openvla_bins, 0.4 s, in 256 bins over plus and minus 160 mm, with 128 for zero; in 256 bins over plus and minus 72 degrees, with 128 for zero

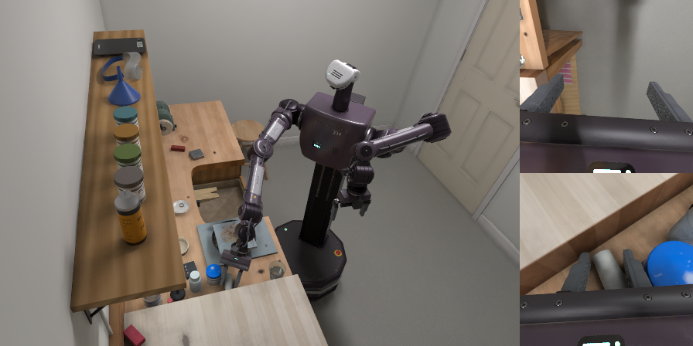R -118 424 1393, -29 96 -4, -95 -29 10, 43. L 333 159 1398, -7 75 66, 97 -10 22, 110. Camera 1277, 7 -75 -66

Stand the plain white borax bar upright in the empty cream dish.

126 135 132 128 127 128 100 128 128 128 128 128 128 255
